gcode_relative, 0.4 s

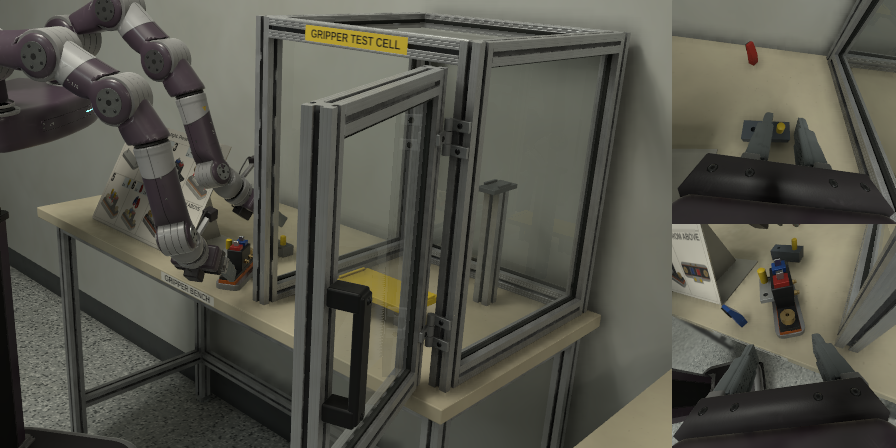R 483 -72 62, 7 78 -62, 100 -9 0, 76. L 555 214 100, 53 59 -61, 74 -67 0, 32. Base. Camera 965 -1600 711, -13 94 -32, 99 16 4

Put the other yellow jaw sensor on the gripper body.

T1 G91 G1 X0.0 Y0.0 Z0.0 A0.0 B0.0 C0.0 S76.1
T2 G91 G1 X9.4 Y10.6 Z-40.2 A-0.4 B0.2 C0.1 S31.5
